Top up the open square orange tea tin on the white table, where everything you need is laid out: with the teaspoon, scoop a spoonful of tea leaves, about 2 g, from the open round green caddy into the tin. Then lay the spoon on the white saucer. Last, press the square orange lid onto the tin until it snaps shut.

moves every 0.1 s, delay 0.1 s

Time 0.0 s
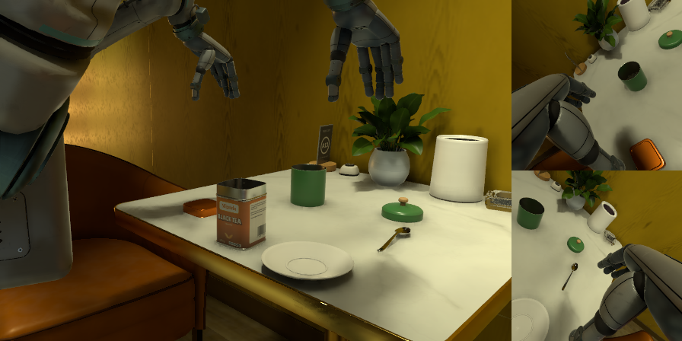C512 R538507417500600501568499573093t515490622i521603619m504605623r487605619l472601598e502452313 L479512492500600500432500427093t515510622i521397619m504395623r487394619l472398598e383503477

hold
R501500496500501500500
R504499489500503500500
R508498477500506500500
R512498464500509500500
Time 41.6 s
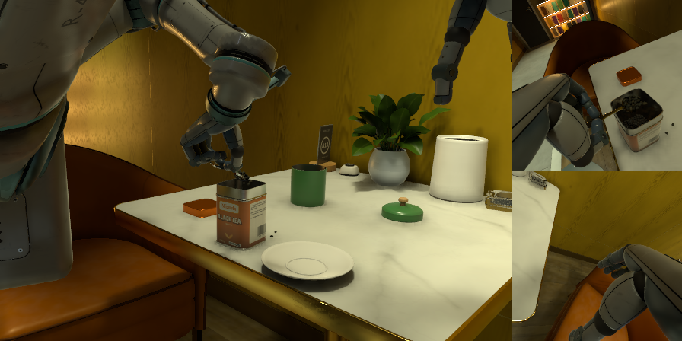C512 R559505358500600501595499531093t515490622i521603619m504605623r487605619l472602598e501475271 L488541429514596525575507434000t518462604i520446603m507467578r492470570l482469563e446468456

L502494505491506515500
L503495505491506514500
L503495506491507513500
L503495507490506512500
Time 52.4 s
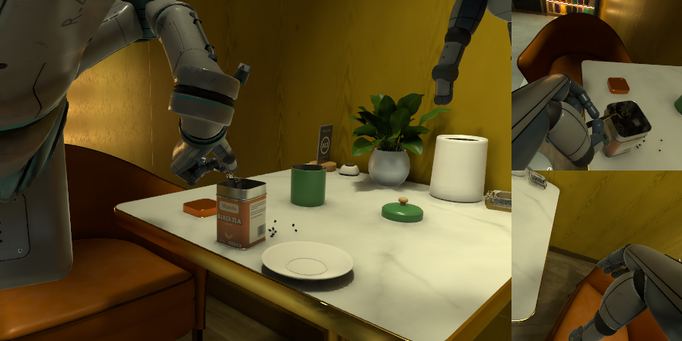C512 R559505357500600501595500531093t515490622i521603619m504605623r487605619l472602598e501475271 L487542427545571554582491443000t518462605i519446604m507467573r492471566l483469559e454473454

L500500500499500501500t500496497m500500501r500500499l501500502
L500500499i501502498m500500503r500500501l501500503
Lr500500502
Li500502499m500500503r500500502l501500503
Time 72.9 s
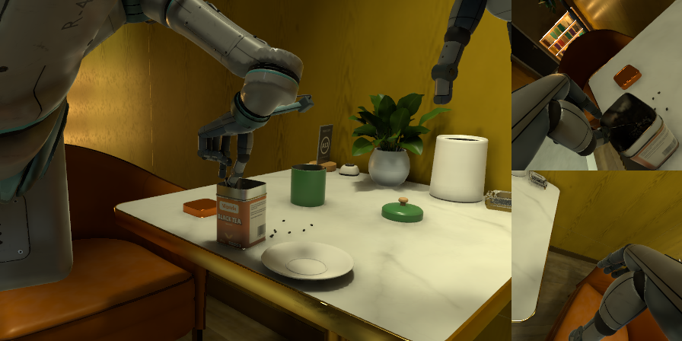C512 R559505358500600501595499531093t515490622i521603619m504605623r487605619l472602598e501475271 L487546441489599513564517425003t515468622i516437622m506463587r492469578l482468570e444466456

hold
hold
hold
hold
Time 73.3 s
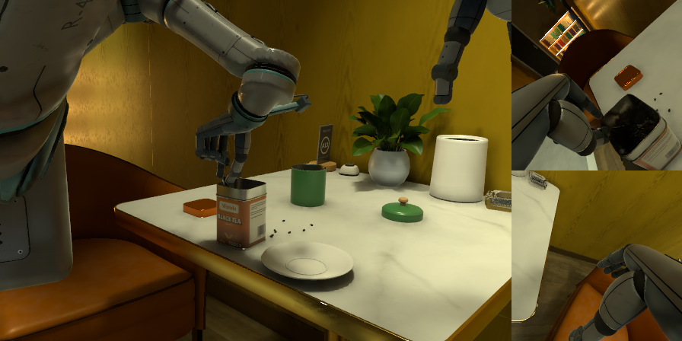C512 R559505358500600501595499531093t515490622i521603619m504605623r487605619l472602598e501475271 L487546442489599513564517425003t515468622i516437622m506463587r492469578l482468570e444465456

hold
hold
hold
hold
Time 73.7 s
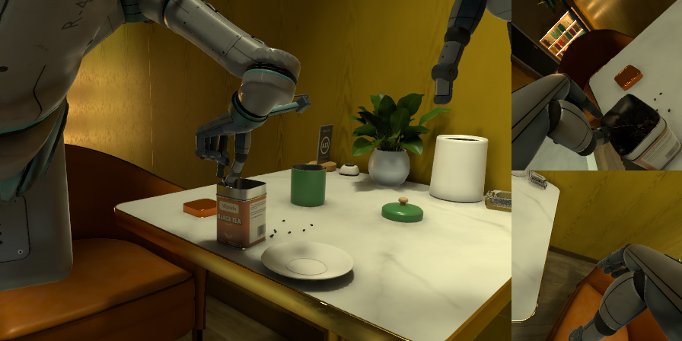C512 R559505358500600501595499531093t515490622i521603619m504605623r487605619l472602598e501475271 L487546442489599513564517425003t515468622i516437622m506463587r492469578l482468570e444465456

hold
hold
hold
hold
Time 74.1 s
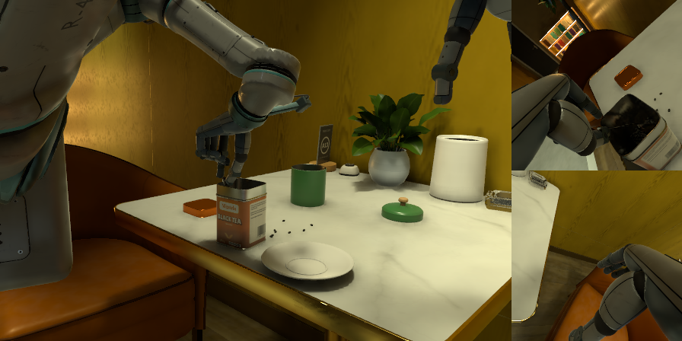C512 R559505358500600501595499531093t515490622i521603619m504605623r487605619l472602598e501475271 L487546442489599513564517425003t515468622i516437622m506463587r492469578l482468570e444465456

hold
hold
hold
hold
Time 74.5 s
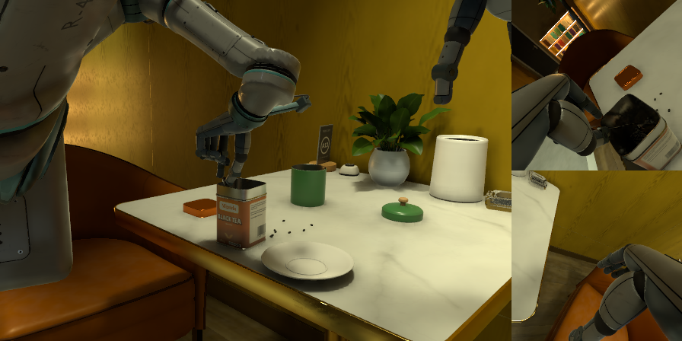C512 R559505358500600501595499531093t515490622i521603619m504605623r487605619l472602598e501475271 L487546442489599513564517425003t515468622i516437622m506463587r492469578l482468570e444465456

hold
hold
hold
hold
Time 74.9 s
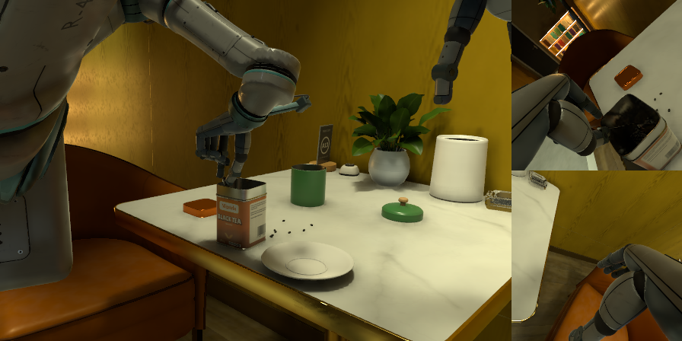C512 R559505358500600501595499531093t515490622i521603619m504605623r487605619l472602598e501475271 L487546442489599513564517425003t515468622i516437622m506463587r492469578l482468570e444465456

hold
hold
hold
hold
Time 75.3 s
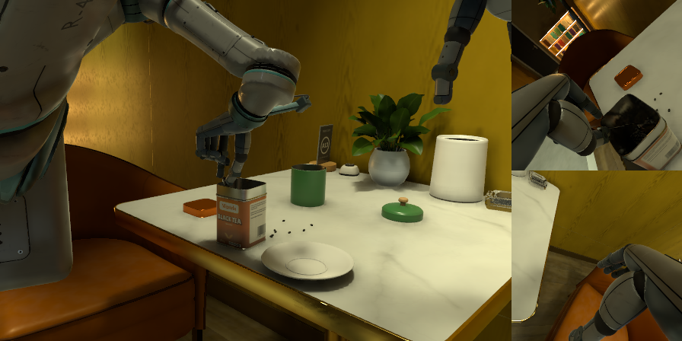C512 R559505358500600501595499531093t515490622i521603619m504605623r487605619l472602598e501475271 L487546442489599513564517425003t515468622i516437622m506463587r492469578l482468570e444465456

hold
hold
hold
hold
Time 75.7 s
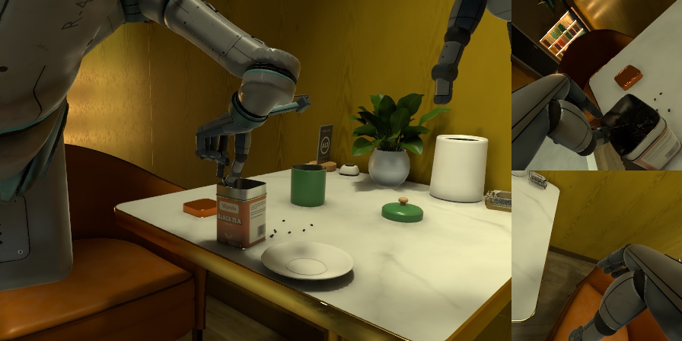C512 R559505358500600501595499531093t515490622i521603619m504605623r487605619l472602598e501475271 L487546442489599513564517425003t515468622i516437622m506463587r492469578l482468570e444465456

hold
hold
hold
hold
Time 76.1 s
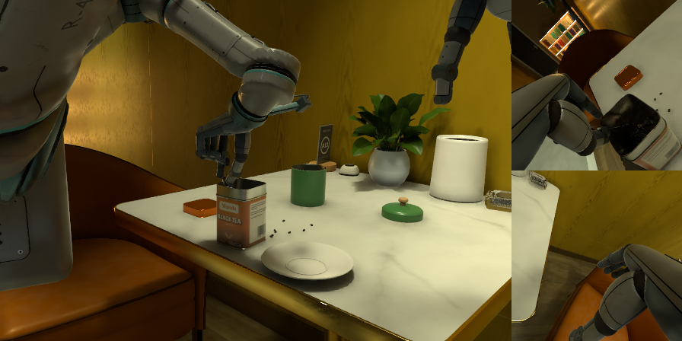C512 R559505358500600501595499531093t515490622i521603619m504605623r487605619l472602598e501475271 L487546442489599513564517425003t515468622i516437622m506463587r492469578l482468570e444465456

hold
hold
hold
L500500500500499500500
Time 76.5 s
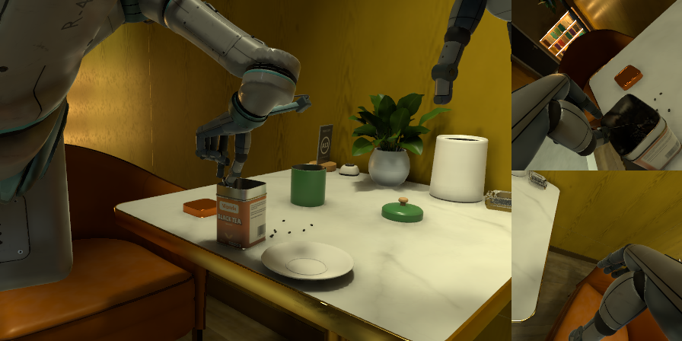C512 R559505358500600501595499531093t515490622i521603619m504605623r487605619l472602598e501475271 L487546442489599513564517425003t515468622i516437622m506463587r492469578l482468570e444465456

L499500500499496499500
L498501499498493498500
L498501499497490498500
L498501499496489498500t500498500i500501500
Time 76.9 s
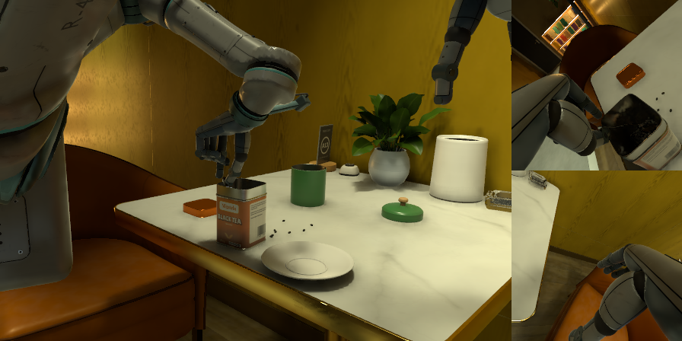C512 R559505358500600501595499531093t515490622i521603619m504605623r487605619l472602598e501475271 L486546441490599510570514430003t515468622i516437622m506463587r492469578l482468570e443467458

L498501499497491498500t500499500
L499501500498494498500
hold
L500500500
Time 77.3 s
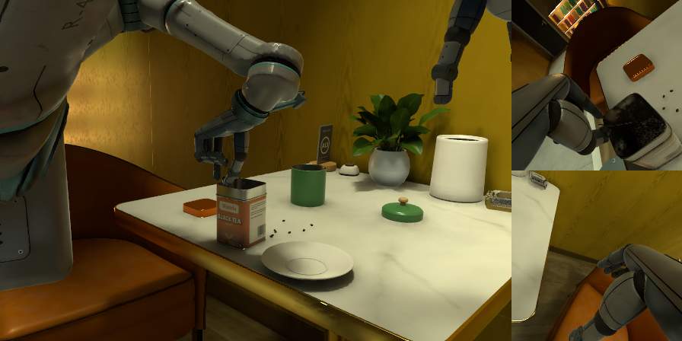C512 R559505358500600501595499531093t515490622i521603619m504605623r487605619l472602598e501475271 L486546441492600505578509438001t515467622i516438622m506463587r492469578l482468570e442469461

Lt500499500
Lt500495498i501505499m500501499r500500499l501500500
Lt500497500i501503500m500501500r499500500l500500501
Lt500496499i501504499m500500499r500500499l501500500
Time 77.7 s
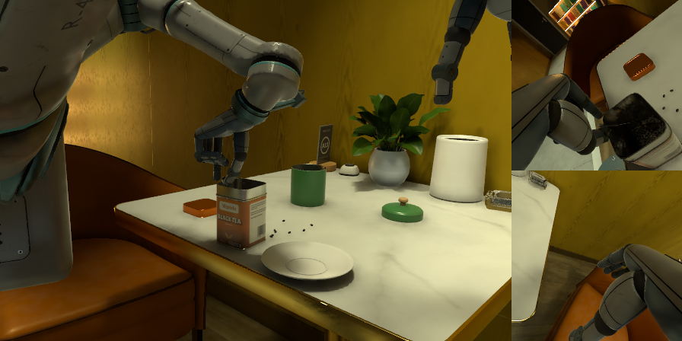C512 R559505358500600501595499531093t515490622i521603619m504605623r487605619l472602598e501475271 L486546441492600505578509438000t515464621i516440622m506464586r492469578l482468570e441469461

Lt500502500i500499500m500500501r499500500l500500501
Lt500497499i500504499m500500499r500500499l501500500
Lt500499501i499496501m500500501r500500499l500500501
Li499495501r501500500
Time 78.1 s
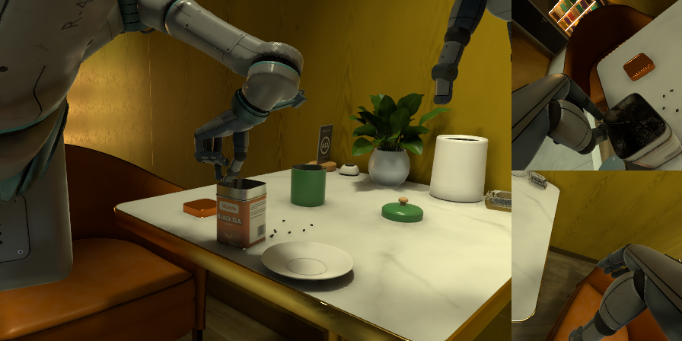C512 R559505358500600501595499531093t515490622i521603619m504605623r487605619l472602598e501475271 L486546441492600505578509438000t515463621i517443621m506464586r491469578l482468570e441469461

Lt500501501i500498501r501500500
Lt500497499i501506499m500500499r500500499l501500500
Lt500499500i501504499m500499500r499500500
Lt500495499m500500499r499500499
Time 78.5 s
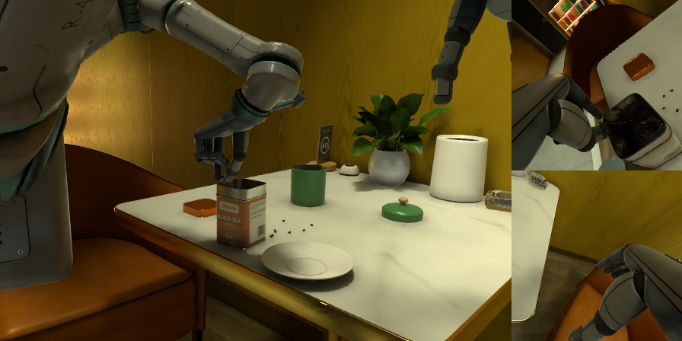C512 R559505358500600501595499531093t515490622i521603619m504605623r487605619l472602598e501475271 L486546441492600505578509438000t515462622i517442621m506464586r492469578l482468570e441469461

Lt501491497i501505498m500501497r500501496l501500497
Lt499496500i500504499m500501500r500500499l500499501
Lt499502500i499500500m500500501r500500501
Lt500497499i500503500m500501500r500500501l500500501
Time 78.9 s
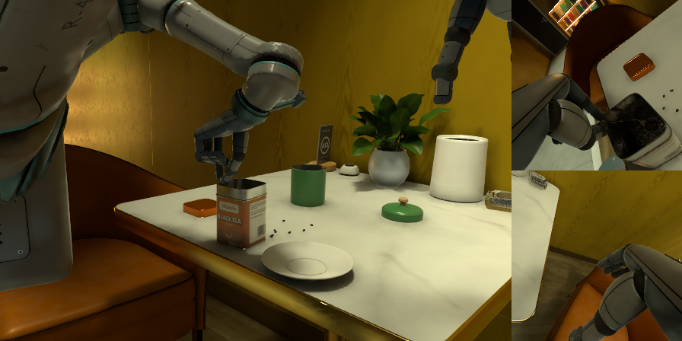C512 R559505358500600501595499531093t515490622i521603619m504605623r487605619l472602598e501475271 L486546441492600505578509438000t516460622i517444621m506464586r491469577l482468569e441469461

Lt501491496i501507498m500502496r500501496l501501497
Lt501489496i502510497l502501496
Lt501489496i502509497m500502496r500501496l502500496
Lt501489496m500502496r500501496l502500496
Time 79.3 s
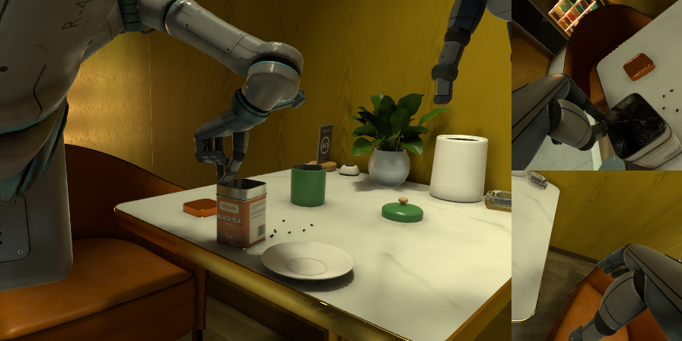C512 R559505358500600501595499531093t515490622i521603619m504605623r487605619l472602598e501475271 L486546441492600505578509438000t516460621i517446620m506464584r492470574l482469567e441469461

Lt501488496m501502496r500501496l502500496
Lt501489496i501509497m501502496r500501496l501501496
Lm501502496r500501496l501501496
hold
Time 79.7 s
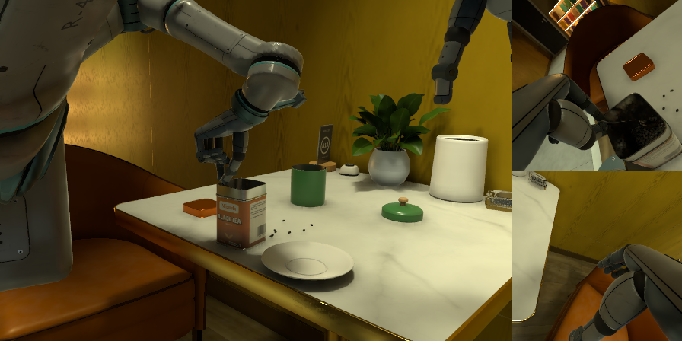C512 R559505358500600501595499531093t515490622i521603619m504605623r487605619l472602598e501475271 L486546441492600505578509438000t516459621i518446621m507465583r492471571l483469562e441469461

Lm500502496r500501496l501500497
Lr500501496l500500498
hold
Li501508497m500501496r500500497l500499499
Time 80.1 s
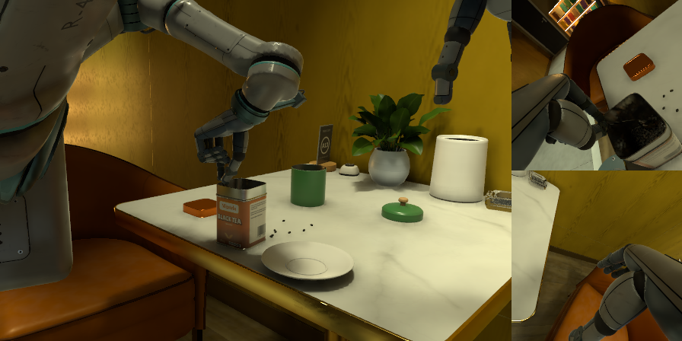C512 R559505358500600501595499531093t515490622i521603619m504605623r487605619l472602598e501475271 L486546441492600505578509438000t516459622i518447620m506466581r492472567l483470558e441469461

hold
Lm500501496r500499497
Lm501501496
hold
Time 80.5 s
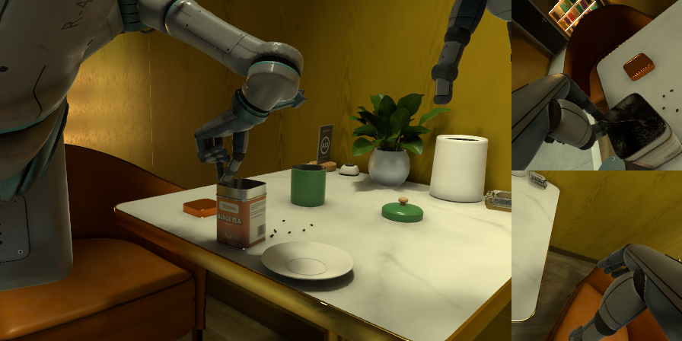C512 R559505358500600501595499531093t515490622i521603619m504605623r487605619l472602598e501475271 L486546441492600505578509438000t516459621i518446621m506466578r492472565l483469557e441469461

Lm501501496
hold
Lm500501496
Lm500501496
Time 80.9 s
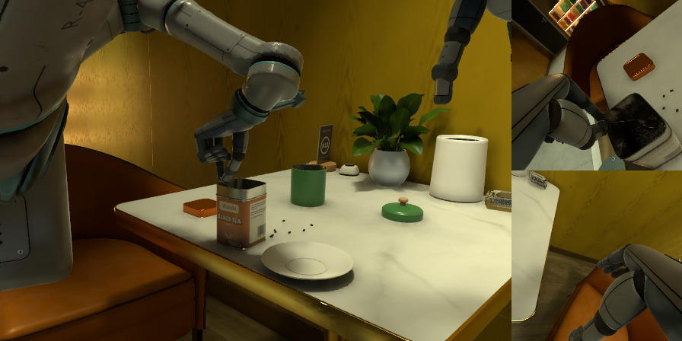C512 R559505358500600501595499531093t515490622i521603619m504605623r487605619l472602598e501475271 L486546441492600505578509438000t516459621i518446621m507467575r492471564l483469557e441469461

hold
Lt502489496m500501496
hold
hold
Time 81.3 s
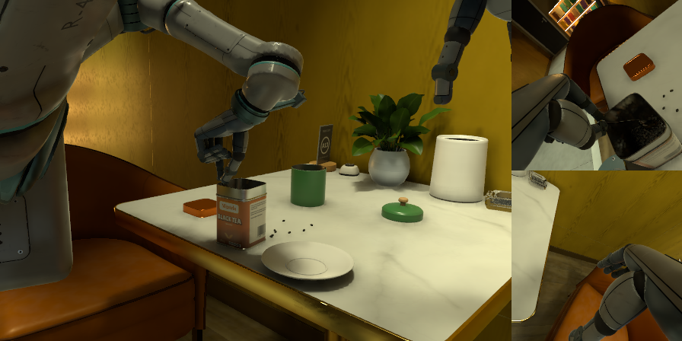C512 R559505358500600501595499531093t515490622i521603619m504605623r487605619l472602598e501475271 L486546441492600505578509438000t516458621i518445621m507468571r492471564l483469557e441469461

hold
hold
hold
hold
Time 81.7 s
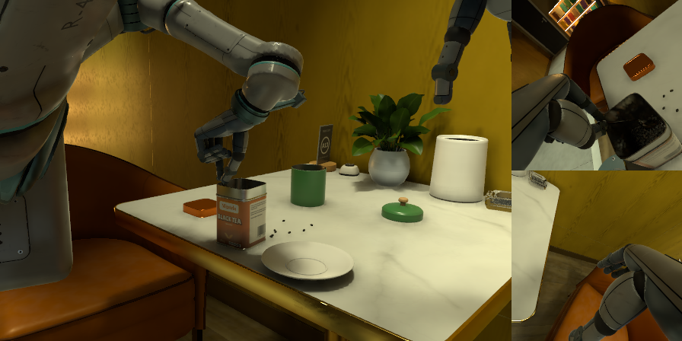C512 R559505358500600501595499531093t515490622i521603619m504605623r487605619l472602598e501475271 L486546441492600505578509438000t516458621i518445621m507468571r492471564l483469557e441469461

hold
hold
hold
hold
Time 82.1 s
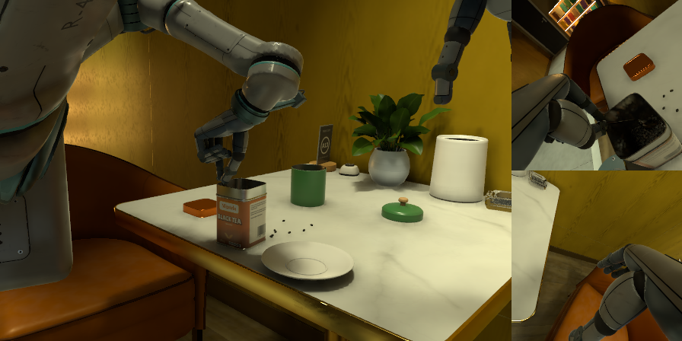C512 R559505358500600501595499531093t515490622i521603619m504605623r487605619l472602598e501475271 L486546441492600505578509438000t516458621i518445621m507468571r492471564l483469557e441469461

hold
hold
hold
hold
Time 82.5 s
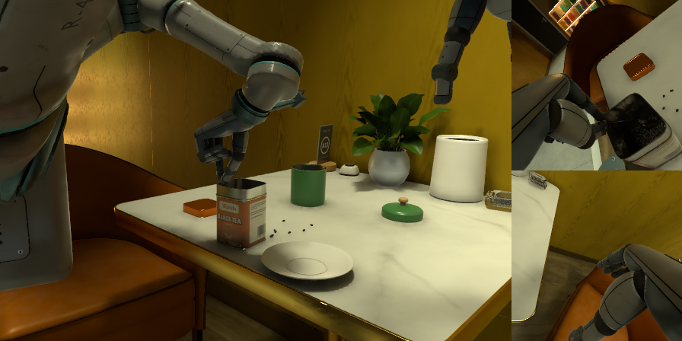C512 R559505358500600501595499531093t515490622i521603619m504605623r487605619l472602598e501475271 L486546441492600505578509438000t516458621i518445621m507468571r492471564l483469557e441469461

hold
hold
L501499501499499501500
L503498503497499502500
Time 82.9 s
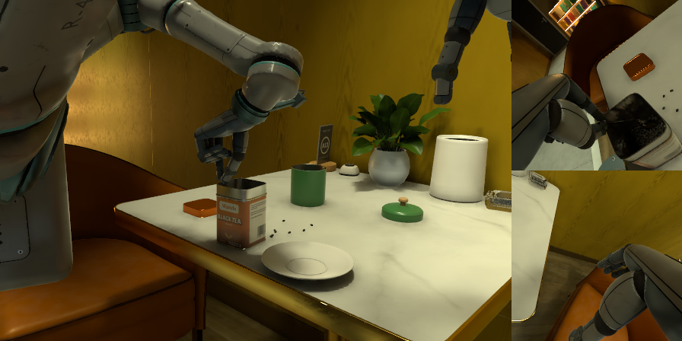C512 R559505358500600501595499531093t515490622i521603619m504605623r487605619l472602598e501475271 L486546441492600505578509438000t516458621i518445621m507468571r492471564l483469557e442469461

L506496506495499504500
L509495508493499506500
L510494509492499507500
L509492508492500507500
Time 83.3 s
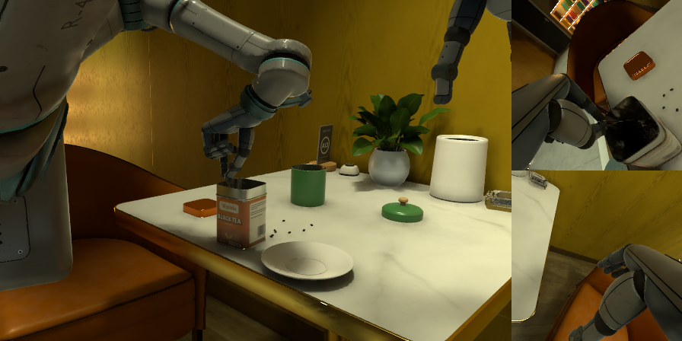C512 R559505358500600501595499531093t515490622i521603619m504605623r487605619l472602598e501475271 L489544443485599496579509439000t516458621i518445621m507468571r492471564l483469557e443468459

L507489506493501507500
L506486504493502506500
L506483503494502506500
L505480502495502505500
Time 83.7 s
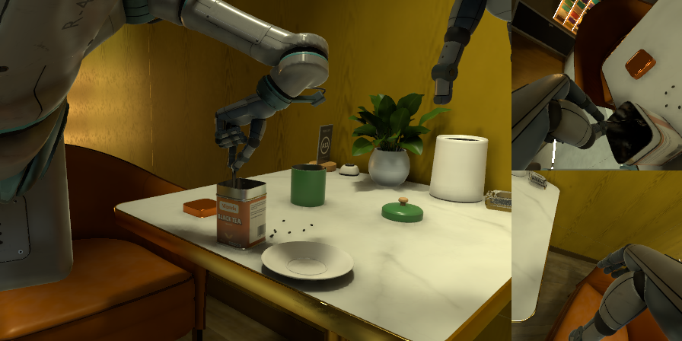C512 R559505358500600501595499531093t515490622i521603619m504605623r487605619l472602598e501475271 L491539445475596485577510436000t516458621i518445621m507468571r492471564l483469557e445464454

L503475500498502503500e500481479
L501472499e497478476
L500468498500500501500t503490496m500500499e495476471
L500468499e494479471
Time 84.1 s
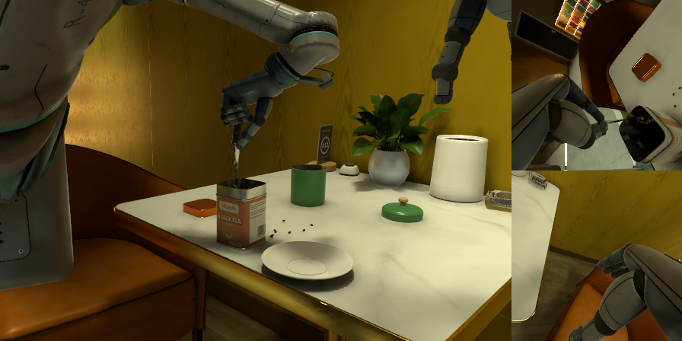C512 R559505358500600501595499531093t515490622i521603619m504605623r487605619l472602598e501475271 L492528445471594482575511435000t516458621i518445621m507468570r492471564l483469557e444455443

L502468500e495482473
L504471498501502499500e496486475
L508479492503506498500e499491479
L512488486505509498500
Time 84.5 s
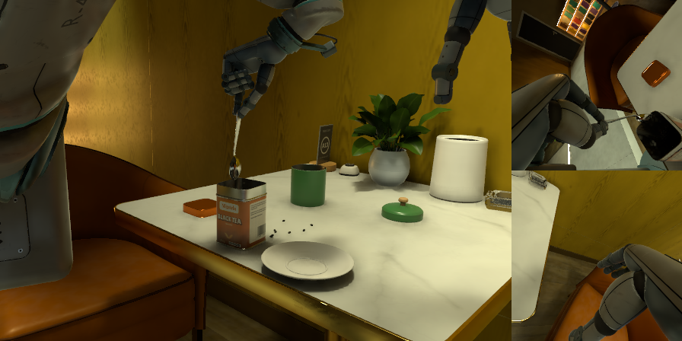C512 R559505358500600501595500531093t515490622i521603619m504605623r487605619l472602598e501475271 L494514445472595484574511433000t517458622i518445621m507468570r492471564l483469557e443449433

L516495482507512498500
L518499480507514497500
L518501479507514496500
L517501479507514496500
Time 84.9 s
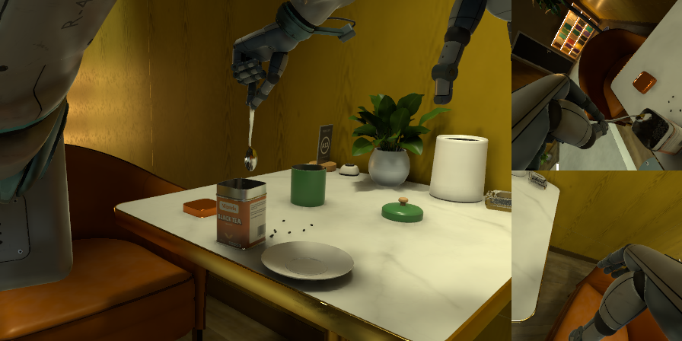C512 R559505358500600501595500531093t515490622i521603619m504605623r487605619l472602598e501475271 L501512437474596498560515422000t517458622i518445621m507468570r492471564l483469557e446449426

L516502479507515496500
L515505479507515496500
L512513480507514496500
L510520481507514496500
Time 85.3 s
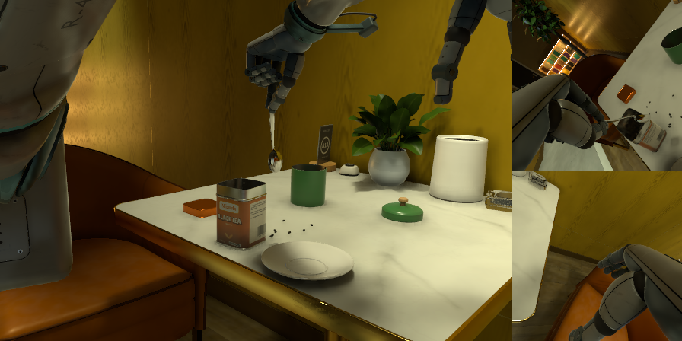C512 R559505358500600501595499531093t515490622i521603619m504605623r487605619l472602598e501475271 L508514428480597515543522412000t517458622i518445621m507468570r492471564l483469557e449450422

L508524481507514496500
L507525481507514496500
L506526480507515496500
L505527480507515496500
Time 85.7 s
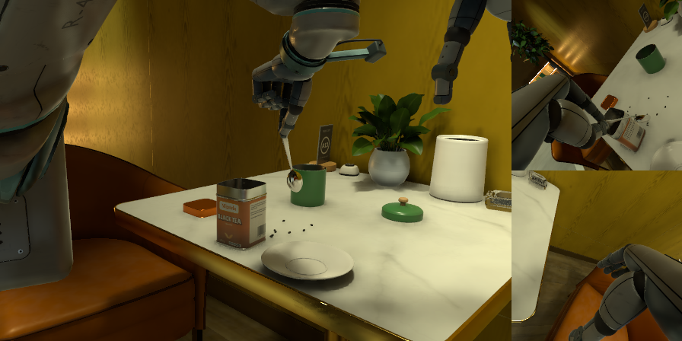C512 R559505358500600501595499531093t515490622i521603619m504605623r487605619l472602598e501475271 L512525421490595528524530408000t517458622i518445621m507467570r492471564l483469557e454453421

L506526481507514496500
L506525483507513496500e515512494
L505519487505510497500e512511497
L504513491503507498500
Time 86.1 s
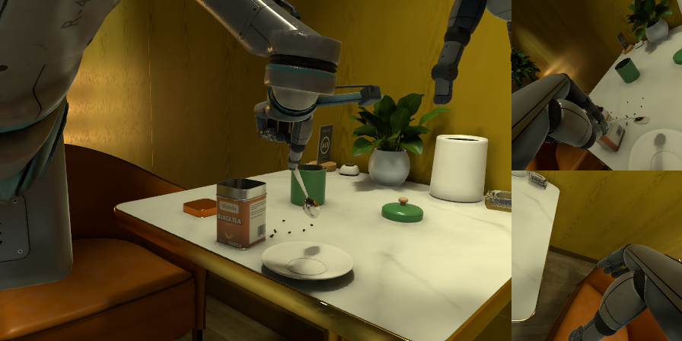C512 R559505357500600501595499531093t515490622i521603619m504605623r487605619l472602598e501475271 L515536413502592540507539408000t517458622i518445621m507467570r492471564l483469557e460458418

L502506496501504499500
hold
hold
hold
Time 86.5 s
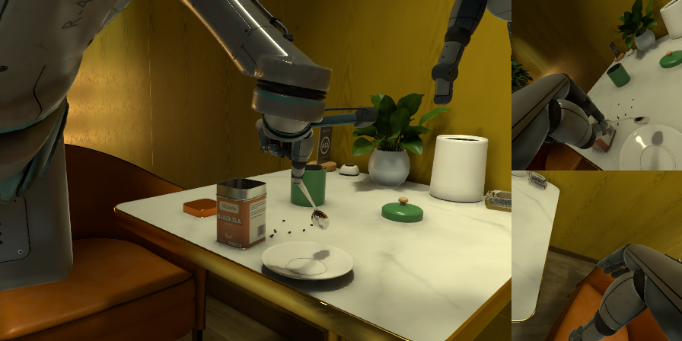C512 R559505358500600501595499531093t515490622i521603619m504605623r487605619l472602598e501475271 L516538411506591541503541409000t517458622i518445621m507467570r492471564l483469557e460459417

hold
L496504498500501496500
L493509495500503492500
L490514494501505489500
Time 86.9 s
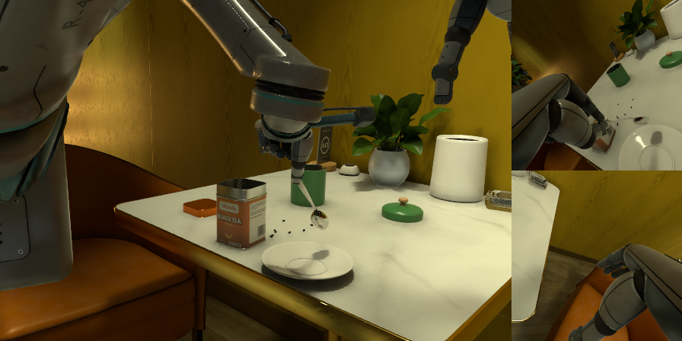C512 R559505358500600501595499531093t515490622i521603619m504605623r487605619l472602598e501475271 L515540411510591541504541409000t517458622i518445621m507467570r492471564l483469557e461459419

L488517493501506487500
L486519492501507485500
L486520492500507485500
L487519492500506487500
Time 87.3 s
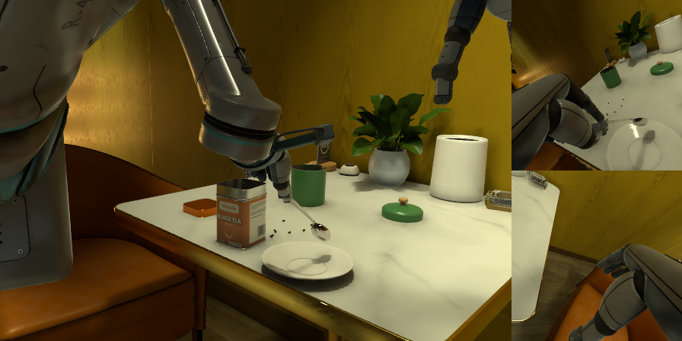C512 R559505358500600501595499531093t515490622i521603619m504605623r487605619l472602598e501475271 L511547408532586540503541409000t517458622i518445621m507467570r492471564l483469557e463461420

L488519492500505488500
L492518495500503493500
L495517499500501498500
L496515502
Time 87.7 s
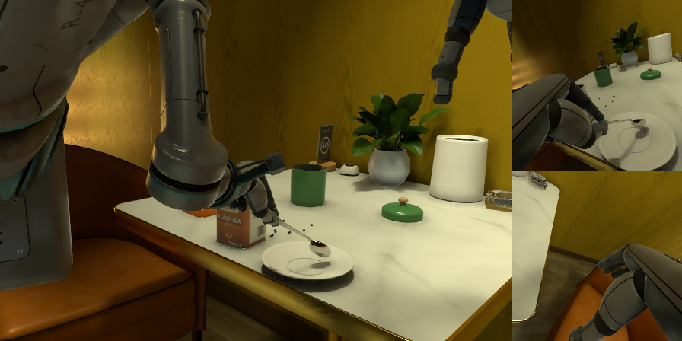C512 R559505357500600501595499531093t515490622i521603619m504605623r487605619l472602598e501475271 L507555405547580538503541409000t517458622i518445621m507467570r492471564l483469557e467466417

L495514503
L494514504500500500500
L494514505
L494513505
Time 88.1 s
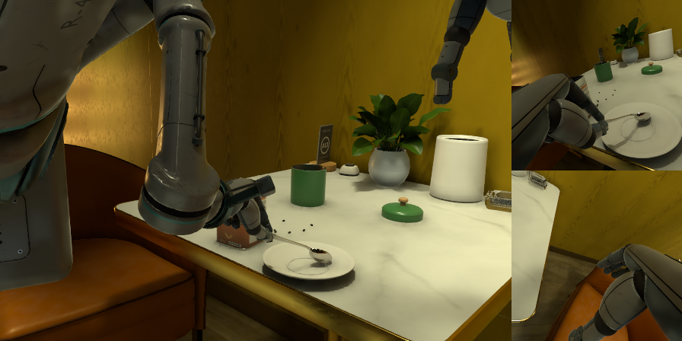C512 R559505357500600501595499531093t515490622i521603619m504605623r487605619l472602598e501475271 L505561406547580538504541409000t517458622i518446621m507467570r492471564l483469557e470470416

L495512505t501490496
L496511505
L497511505
L497510506
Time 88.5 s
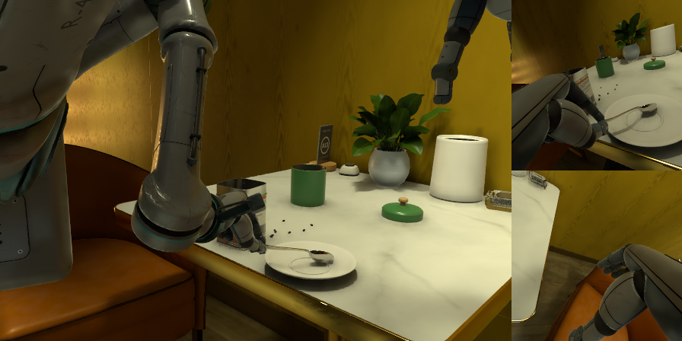C512 R559505358500600501595499531093t515490622i521603619m504605623r487605619l472602598e501475271 L502567408547580538503541409000t516458622i518446621m507467570r492471564l483469557e471473417

L497510506t501492497i501507498
L498508505t500497499i500502499r500500499
L499505503t500501500i500499500r499500500
Lt500503500i500497501r499500500
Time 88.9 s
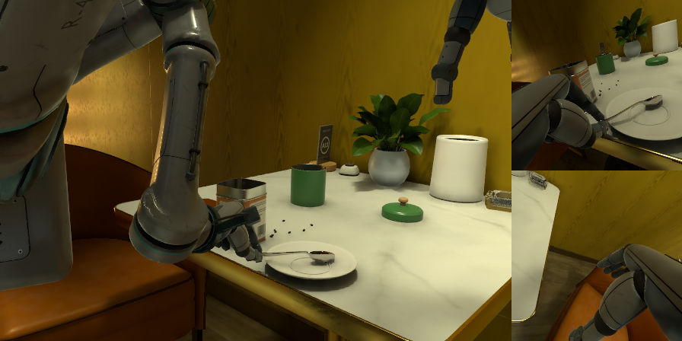C512 R559505358500600501595499531093t515490622i521603619m504605623r487605619l472602598e501475271 L501570411547580538503541409000t516459622i517445621m507467570r492471564l483469557e473475417

Lt500505500i499496501r500500499
Lt500508500i499493502m500499508r500499506l500501505
Lt499507500i498495501m500498509r500499507l500501507
Lt499504500m500498509r500499505l500500506
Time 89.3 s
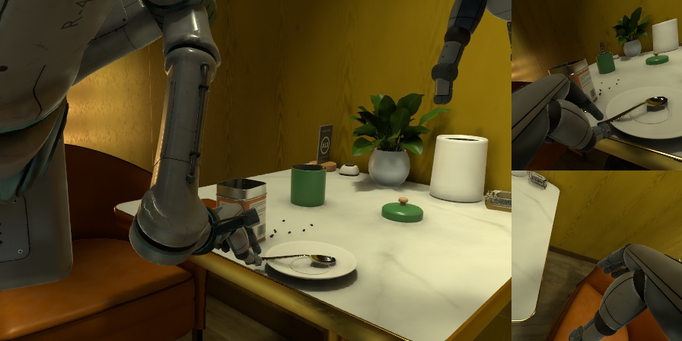C512 R559505358500600501595499531093t515490622i521603619m504605623r487605619l472602598e501475271 L501571411547580538503541409000t516465622i517439622m507467573r492471568l483469559e473475417

Lm499497509r500499503l500500506
Lm499498507r500499503l500498507
Lm499498506
Lr499499503l500498505
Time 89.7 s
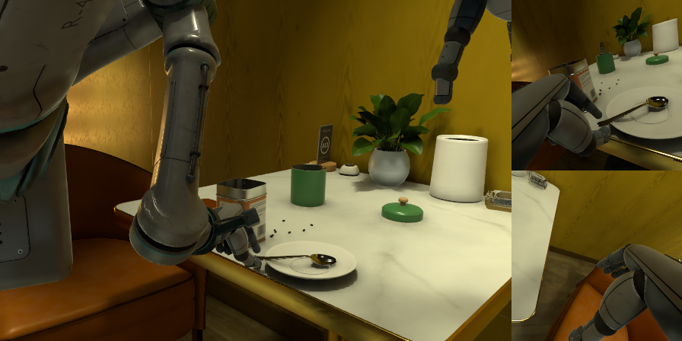C512 R559505358500600501595499531093t515490622i521603619m504605623r487605619l472602598e501475271 L501571411547580538503541409002t515468622i516437622m506464584r492470574l482469567e473475417

Lr499499503
Lm500500501
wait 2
L497500500
L494498499
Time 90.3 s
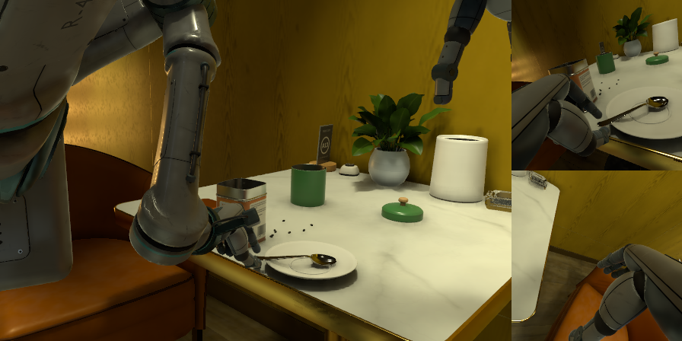C512 R559505358500600501595499531093t515490622i521603619m504605623r487605619l472602598e501475271 L501571411547580538503541409002t515468622i516437622m506464587r491468578l482468570e473475417

L492492498497500502500
L492485497494499504500
L496477498490497508500
L502470499486494511500
